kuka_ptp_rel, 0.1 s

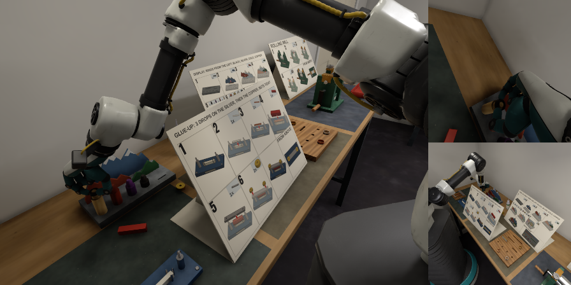R joints -51 139 101 34 -18 119, 555 -387 960, -2 -1 -100, 96 -29 -2, 11, tips 17 26 107, 18 60 108, 6 45 66, -10 42 58, -22 41 53. Torso joints 361. Base. Camera 331 73 1345, -13 -84 -52, -98 18 -4

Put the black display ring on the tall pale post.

PTP_REL {A1 -0.33, A2 0.02, A3 -0.20, A4 -0.69, A5 0.07, A6 0.70}
GRIP(0.0)
